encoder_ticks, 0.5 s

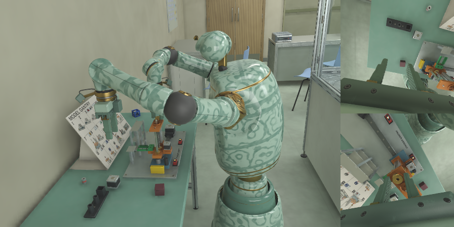R joints 129 -1 -92 91 -99 106 170, 409 85 229, 1 0 -100, -93 38 0, 32. L joints 147 59 -114 90 -117 131 -19, 503 386 297, 1 0 -100, 0 -100 0, 46. Torso joints 214. Base. Camera 142 1220 704, 17 -91 -37, -99 -15 -8
3517,2033,1004,3083,927,3249,3984,32,3726,2721,753,3074,720,3541,1836,46,214,0,0,2048

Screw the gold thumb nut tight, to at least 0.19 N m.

3532,2034,991,3088,951,3226,3448,32,3726,2721,753,3074,720,3541,1836,46,214,0,0,2048
